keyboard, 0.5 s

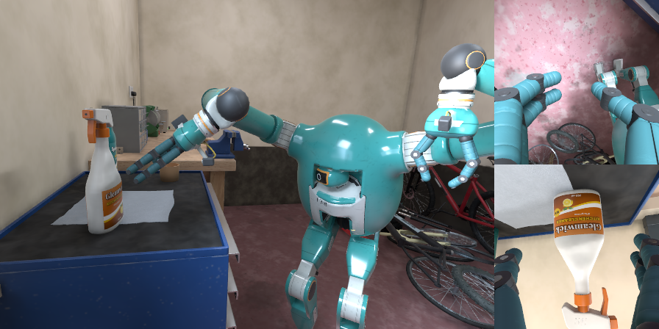R -216 141 620, -79 61 -2, 3 1 -100, 126, tips 0 -75 146, 12 74 147, -12 74 147. L 422 130 585, 0 100 0, -69 0 72, 34, tips 0 26 145, 12 -26 146, -12 -26 146. Camera 289, 1 20 98, 100 -5 0

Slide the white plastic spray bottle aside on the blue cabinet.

R> a64 f39 s2 j5
